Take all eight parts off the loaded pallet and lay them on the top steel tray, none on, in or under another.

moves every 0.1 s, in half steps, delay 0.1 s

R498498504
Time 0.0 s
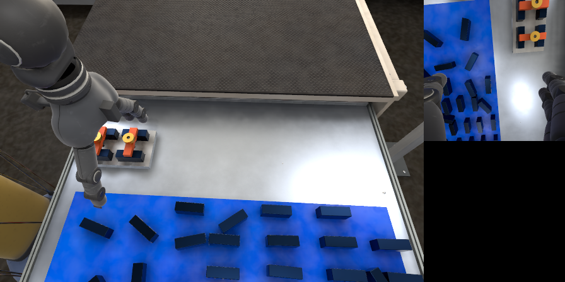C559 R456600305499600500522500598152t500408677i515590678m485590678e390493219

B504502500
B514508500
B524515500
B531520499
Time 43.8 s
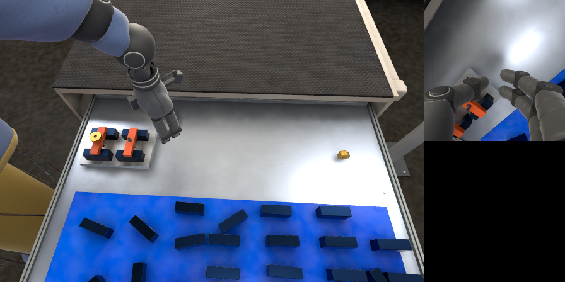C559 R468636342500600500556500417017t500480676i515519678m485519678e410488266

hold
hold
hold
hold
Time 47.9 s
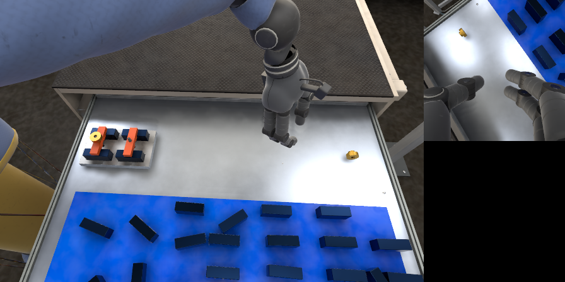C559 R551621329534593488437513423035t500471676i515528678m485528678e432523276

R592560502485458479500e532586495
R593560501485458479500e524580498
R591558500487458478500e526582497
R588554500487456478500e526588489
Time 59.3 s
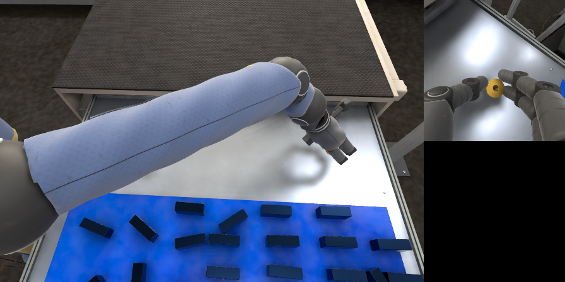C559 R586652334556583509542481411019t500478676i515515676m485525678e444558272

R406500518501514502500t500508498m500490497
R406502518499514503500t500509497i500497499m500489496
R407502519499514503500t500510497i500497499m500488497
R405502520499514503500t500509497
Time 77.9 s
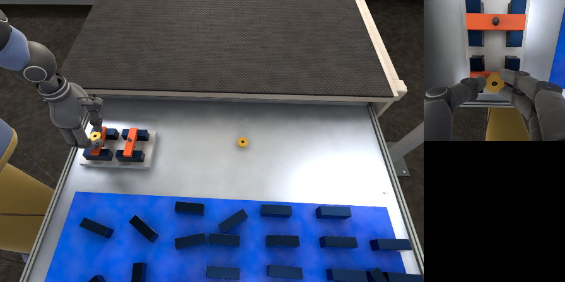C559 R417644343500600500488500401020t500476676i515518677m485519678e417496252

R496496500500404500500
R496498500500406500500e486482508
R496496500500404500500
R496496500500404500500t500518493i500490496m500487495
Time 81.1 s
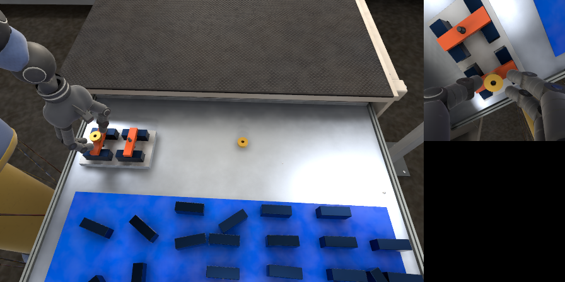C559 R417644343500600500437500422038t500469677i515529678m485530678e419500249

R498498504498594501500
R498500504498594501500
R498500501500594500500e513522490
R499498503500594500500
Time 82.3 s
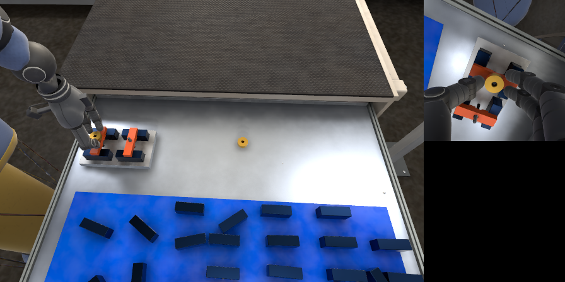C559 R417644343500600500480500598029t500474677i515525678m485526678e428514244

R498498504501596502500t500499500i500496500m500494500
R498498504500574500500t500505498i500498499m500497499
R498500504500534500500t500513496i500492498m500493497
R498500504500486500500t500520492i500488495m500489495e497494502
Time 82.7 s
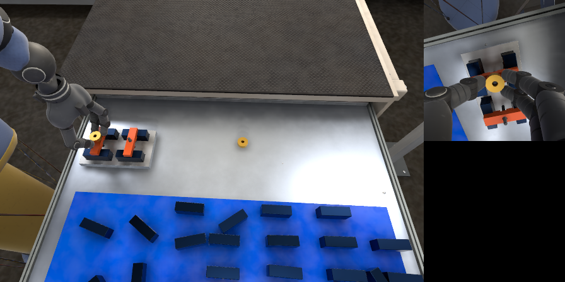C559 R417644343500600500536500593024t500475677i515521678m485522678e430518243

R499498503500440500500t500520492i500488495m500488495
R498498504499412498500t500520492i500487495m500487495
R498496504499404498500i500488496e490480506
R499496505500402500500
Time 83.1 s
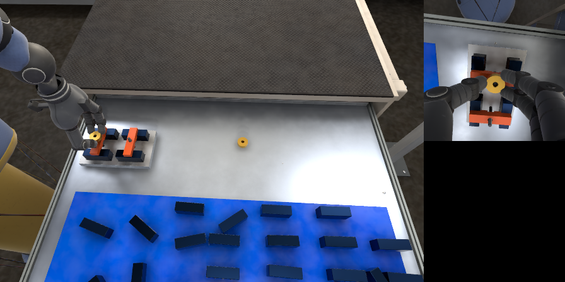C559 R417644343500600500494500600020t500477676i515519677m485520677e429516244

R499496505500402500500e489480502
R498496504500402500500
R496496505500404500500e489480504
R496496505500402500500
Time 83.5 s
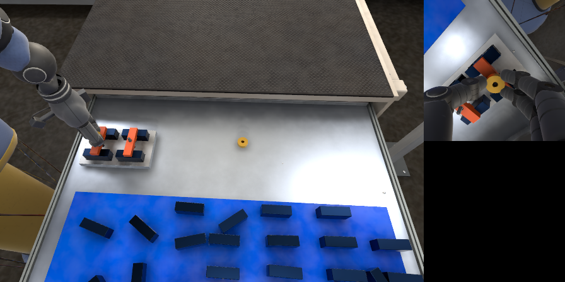C559 R417644343500600500429500571020t500477676i515518677m485520677e426512245

R496496505500402500500e489480504
R496496505502402499500
R493496504502402499500e487480505
R493496504500402500500e486476508
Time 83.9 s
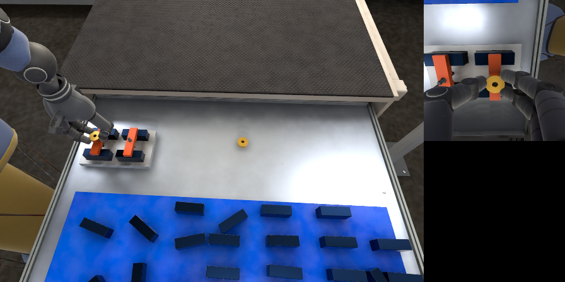C559 R417644343500600500401500515020t500477676i515518677m485520677e424507246

R493496504500402500500e485478511
R493496504500402500500
R495496503500402500500m500489496
R494496501500402500500e488482507
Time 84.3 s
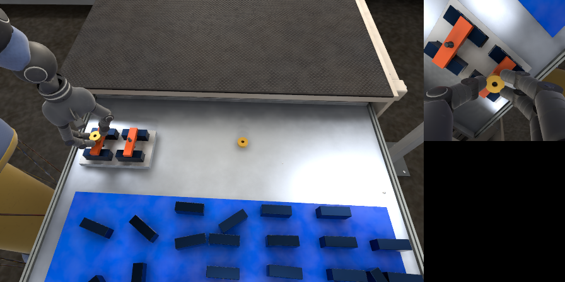C559 R418644343500600500421500439020t500477676i515518677m485520677e421502249

R494496501500404500500
R494496501500402500500e484480509
R494496501500402500500
R494496501500402500500
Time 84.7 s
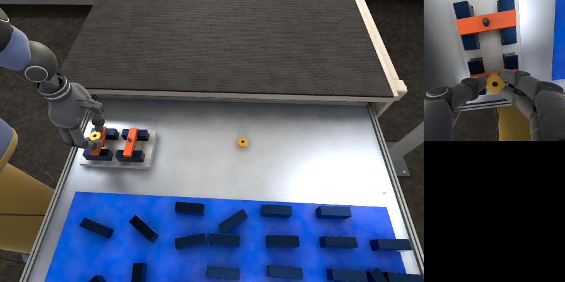C559 R417644343500600500481500402020t500477676i515519677m485520677e418498251

R495496499500402500500e484478509
R495496499500402500500
R495496499500402500500
R496496498500404500500e482480508
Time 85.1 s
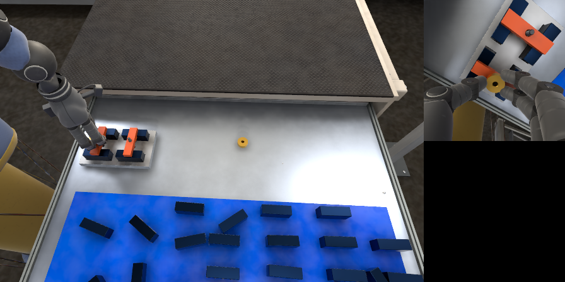C559 R417644344500600500551500414020t500477676i515519677m485520677e414493254

R496496498500404500500
R497496499500402500500
R499496498500402500500t500513495i500492497m500492497e484480512
R499496498500404500500t500503499i500498499m500498499
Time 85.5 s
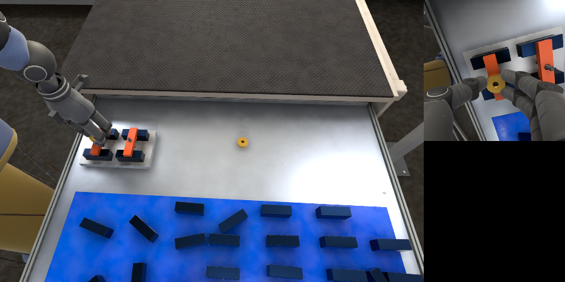C559 R417644344500600500595500470020t500478676i515519677m485521677e411489257

R500496500499414498500t500499500i500501500m500501500
R500496500499448498500t500498500i500502500m500502500
R498498501500482500500t500497500i500503500m500503500
Rt500496500i500506500m500505500
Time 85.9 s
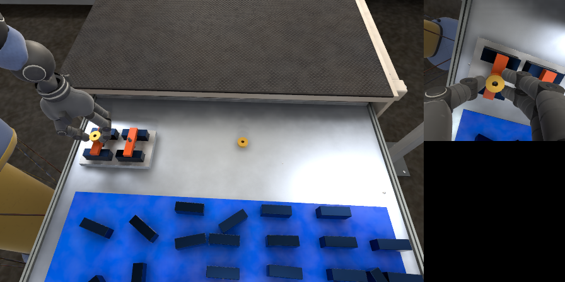C559 R417643343500600500598500518025t500475677i515521678m485522678e408485260

Rt500494500i500508500m500506500
Rt500496500
hold
R499498503500508500500
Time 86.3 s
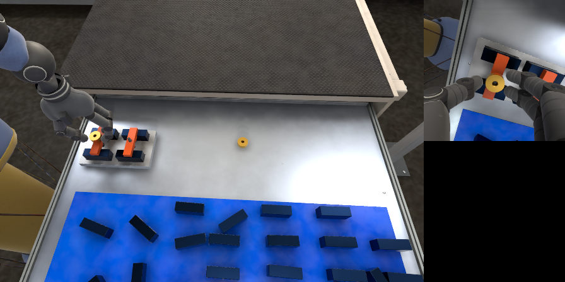C559 R417643343500600500598500519037t500469677i515529678m485528678e408485259

R498498501500544500500e506508494
R498498501500578500500
R498498501500592500500
R499498503500596500500e519522484
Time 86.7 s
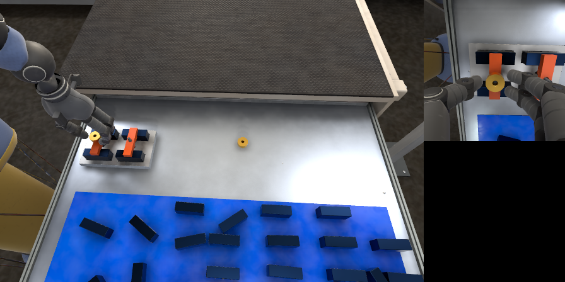C559 R417643343500600500598500479038t500469677i515530678m485529678e409487258

R499500503500596500500
R498500504500596500500e518522487
R497498502500594500500
R497498502500594500500e517520485
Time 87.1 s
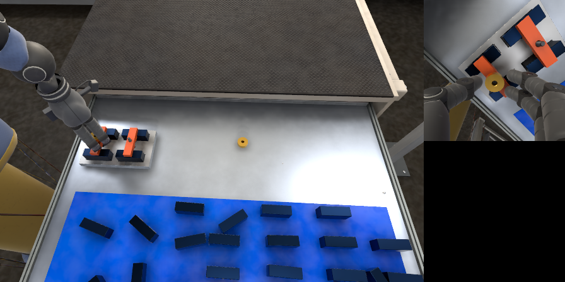C559 R417643343500600500566500425038t500469677i515530678m485529678e413491255

R498500501500594500500
R499498503500594500500e516522488
R499498503500596500500
R499498503500596500500e516522488
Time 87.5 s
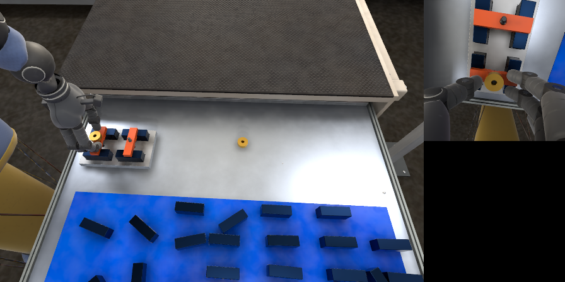C559 R417643343500600500492500400038t500469677i515530678m485529678e416496252

R499500503500594500500
R498500504500594500500e516522491
R498500501501594502500
R498498501501594502500e514524487
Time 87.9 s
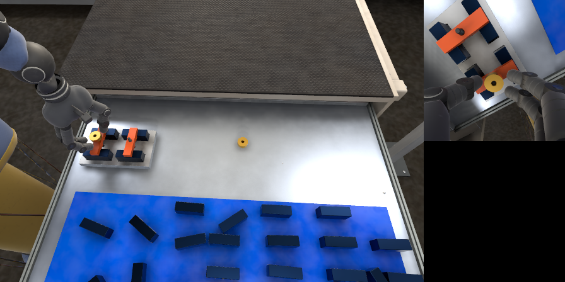C559 R417643343500600500428500431038t500469677i515530678m485529678e420500249

R498498504498594501500
R498498504498596501500e513520495
R499500503500594500500
R499498503500594500500e513522490
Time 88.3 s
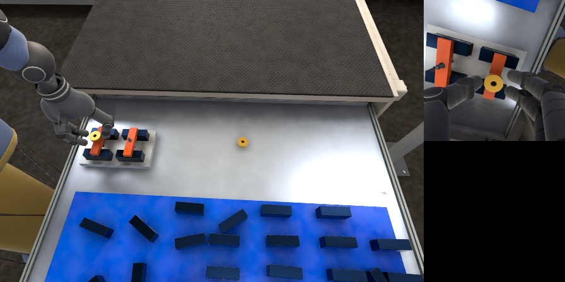C559 R417643343500600500400500497038t500469677i515530678m485529678e422505247

R498498501500594500500
R497498502500596500500e514522492
R498500504500596500500
R499498503500596500500e511520491
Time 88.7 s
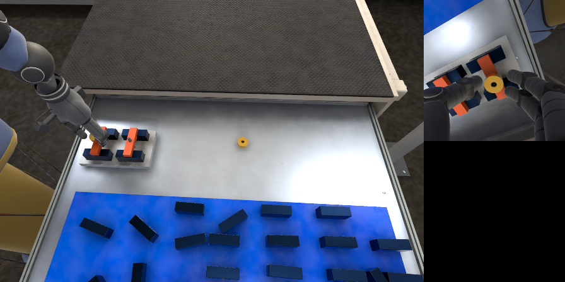C559 R417643343500600500417500556038t500469677i515530678m485529678e425510245

R498500501499594503500t500504500i500498501m500498501
R498498501501594502500t500511500i500489501m500490501e509522492
R499498503500594500500t500505499i500497500m500497500
R498498504500596500500t500501500i500496500m500496500
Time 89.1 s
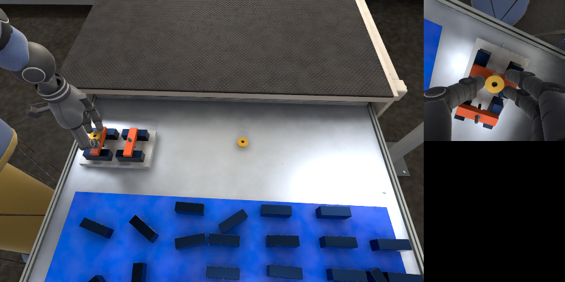C559 R417643343500600500484500599027t500475677i515525679m485524679e428514244

R498500504500594500500t500504499i500497499m500497499e510522494
R499500503500566500500t500512497i500491498m500491498
R498498504t500519493i500486495m500487495
R498498504500476500500t500520492i500486495m500486495
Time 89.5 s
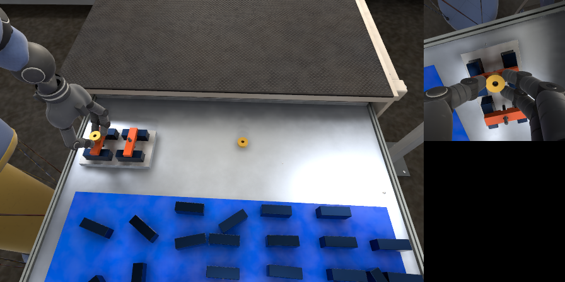C559 R417644343500600500538500593023t500476677i515522678m485521678e430518243

R498498504500432500500t500520492i500486495e493486504
R499496505500410500500
R497496506499402498500
R496496505499402498500e490480506
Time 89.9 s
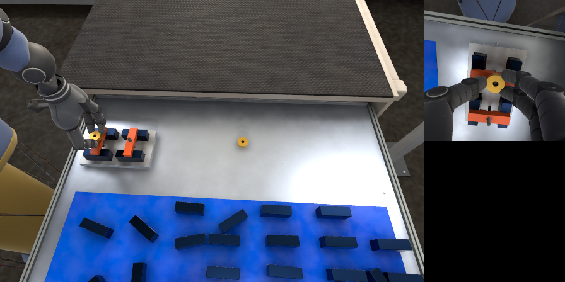C559 R417644343500600500491500600020t500477676i515520677m485520677e429516243

R496496505500402500500
R496496505500402500500e489480504
R496496505500402500500
R495496503500402500500e486480508
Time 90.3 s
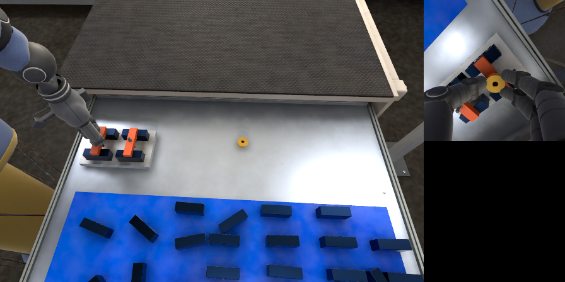C559 R417644343500600500434500575020t500477676i515519677m485520677e426511245

R495496503500402500500
R495496503499400498500
R495496503499402498500e488480507
R495496503500402500500
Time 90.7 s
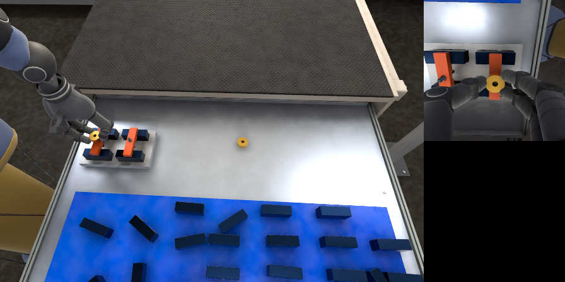C559 R417644343500600500401500512020t500477676i515519677m485519677e424507247

R494496501500402500500e487478505
R494496501500402500500
R494496501500402500500
R494496501500402500500e483480507
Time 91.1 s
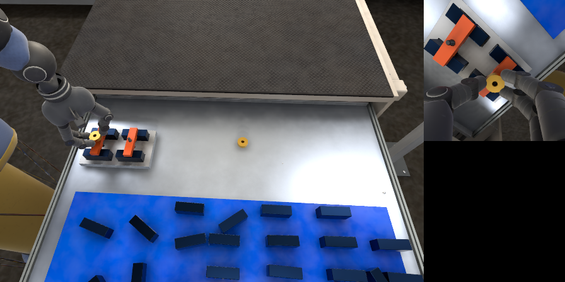C559 R417644343500600500423500436020t500477676i515519677m485519677e421502249

R496496500499402498500
R496496500499400498500
R496496500500402500500e486480508
R496496500500404500500
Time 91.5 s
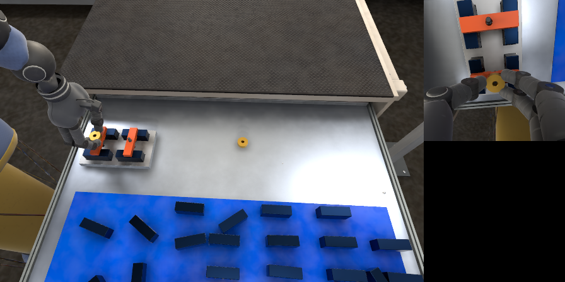C559 R417643344500600500476500403020t500477676i515520677m485519677e418498251

R497496499500402500500
R497496499500400500500e483480510
R497496499499402498500
R497496499499404498500
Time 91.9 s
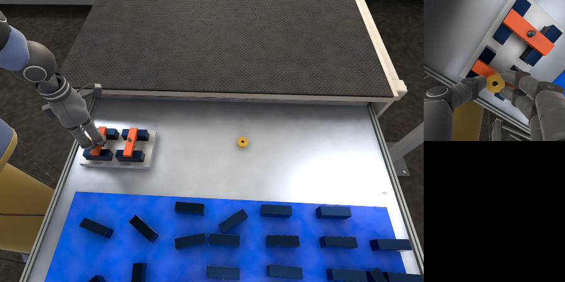C559 R417643343500600500546500411020t500477676i515520677m485519677e414493254

R497496499500402500500e484482509
R498496501500402500500
R498496501499404498500t500511496i500493498m500493498
R500496500500404500500t500501500i500499500m500499500e481480511
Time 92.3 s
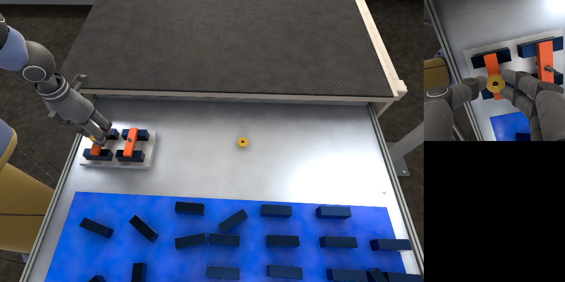C559 R417643343500600500596500473020t500477676i515520677m485520677e411488257

R500496500500418500500t500498500i500501500m500501500
R499496503500456500500t500498500i500502500m500502500
Rt500497499i500503499m500504499
Rt500494500i500507500m500507500
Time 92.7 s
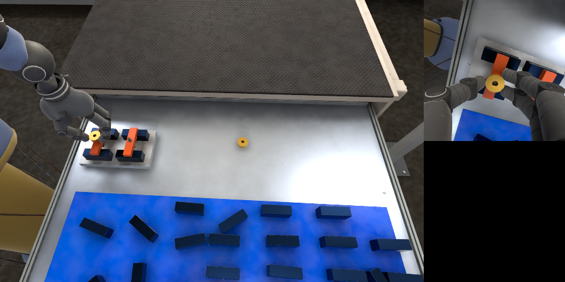C559 R417643343500600500598500520026t500474677i515522678m485522678e407485259

Rm500508500
Rt500497500m500505500
Rm500502500
R498500501499516498500
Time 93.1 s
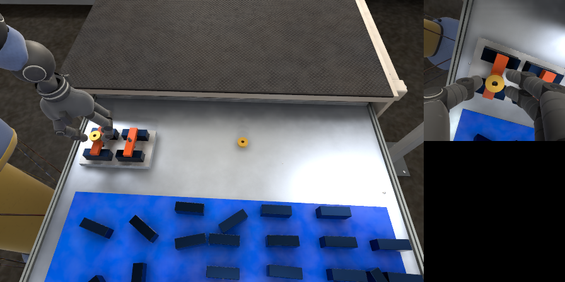C559 R417643343500600500598500519037t500469677i515528678m485529677e407485259

R498500501500552500500i500501500
R497498502500582500500e518520487
R498498501500594500500
R498498504500594500500e518522487
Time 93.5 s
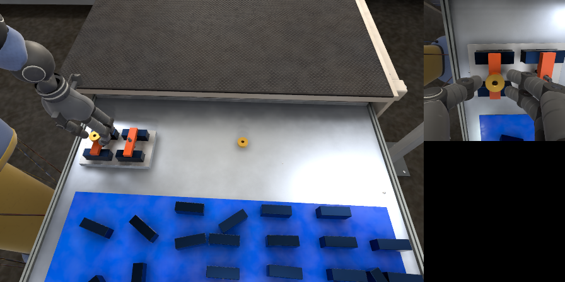C559 R417643343500600500597500475038t500469676i515529678m485529677e409487258

R499500503500594500500
R498500504500594500500e518522487
R498498501500594500500
R498500501500596500500e518522487
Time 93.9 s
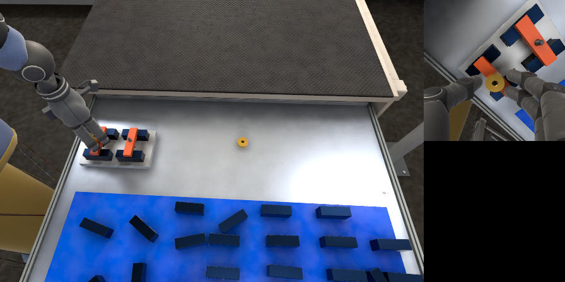C559 R417643343500600500564500423038t500469676i515529678m485529677e413491255

R498500504501596502500
R499498503500594500500e516522488
R499498503500594500500
R498498504500596500500e515520489
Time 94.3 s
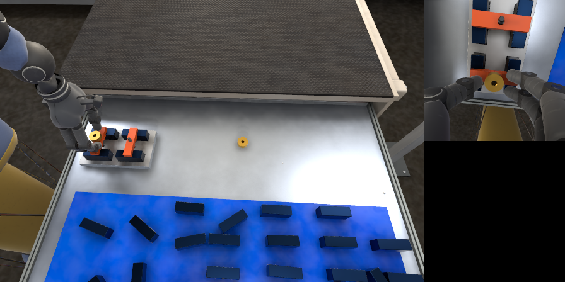C559 R417643343500600500488500401038t500469676i515529678m485529677e417496252

R498498504500594500500
R498500501500594500500e516522491
R498500501500594500500
R499498503500594500500e513522490
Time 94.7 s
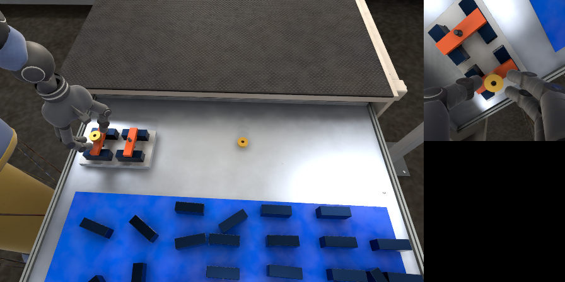C559 R417643343500600500425500434038t500469676i515529678m485529677e420501249

R498498504500594500500
R498498501498596501500e514522492
R499498503501596502500
R498500504500594500500e515522489
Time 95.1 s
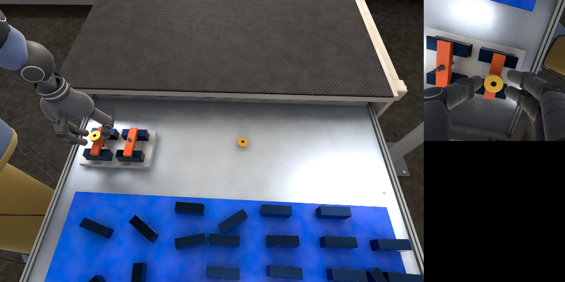C559 R417643343500600500400500500038t500469676i515529678m485529677e423505247

R498500501500594500500
R498498504500596500500e512520493
R499498503500594500500
R499498503500594500500e512520493
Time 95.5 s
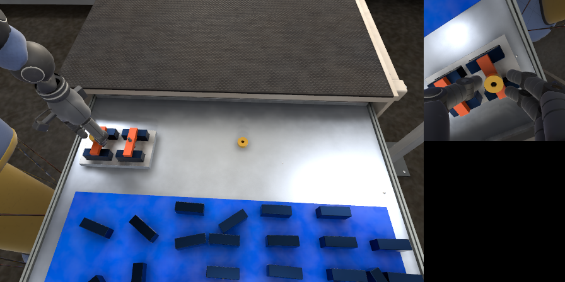C559 R417643343500600500425500566038t500469676i515529678m485529677e425510245

R498500501500594500500t500505500i500495500m500496501
R497500502501596502500t500508500i500494500m500494501e511522491
R498498504501596502500t500506499i500496499m500497499
R499498503500594500500t500501500i500495500m500495500
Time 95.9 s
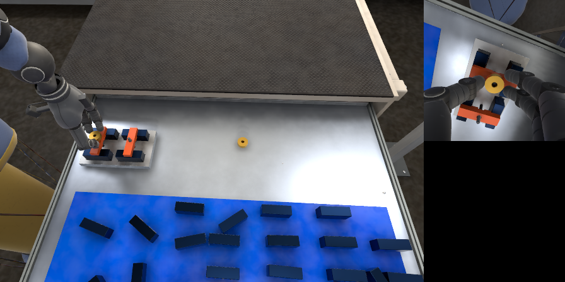C559 R417643343500600500487500599029t500474677i515525678m485525678e428514244

R498500504500590500500t500499500i500496500m500495500e509520495
R498498504500558500500
R498498504500516500500t500504499m500498499
R498498501498466501500t500511497i500494498m500494498
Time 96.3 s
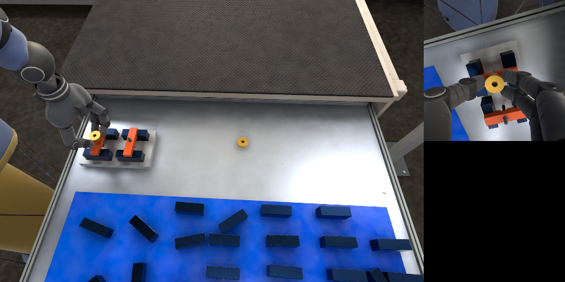C559 R417643343500600500539500592026t500473677i515521678m485521678e429518243

R498498501498426501500t500513496i500493497m500493497
R498498504500408500500t500508497i500496498m500494498e490482503
R498498504499406498500t500509496i500495498m500493497
R498498504499406498500t500512496i500494498m500491497
